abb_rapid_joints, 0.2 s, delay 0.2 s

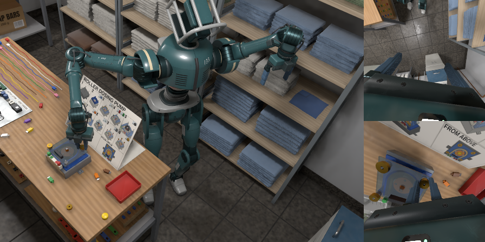R joints 89 125 -106 115 -97 73 -161, 173 -559 976, 1 0 -100, 46 89 0, 24. L joints 141 41 -102 85 127 -115 48, 398 232 1390, 0 0 -100, 0 100 0, 110. Torso joints 495. Base. Camera 1167 -655 2206, -59 36 -72, 40 91 12
T_ROB_R: MoveAbsJ [88.7,124.9,-106.0,115.3,-96.9,73.4,-161.2], vmax, fine, tool0;
T_ROB_R: g_MoveTo 24.0;
T_ROB_L: MoveAbsJ [141.0,41.3,-101.6,84.6,127.3,-115.5,48.0], vmax, fine, tool0;
T_ROB_L: g_MoveTo 110.0;
Set_torso [494.6];
Set_base [0.0,0.0,0.0];

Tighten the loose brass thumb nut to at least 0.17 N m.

T_ROB_R: MoveAbsJ [88.7,125.0,-106.0,115.4,-97.1,73.4,-156.2], vmax, fine, tool0;
T_ROB_R: g_MoveTo 13.8;
Set_base [-0.1,-0.1,0.0];
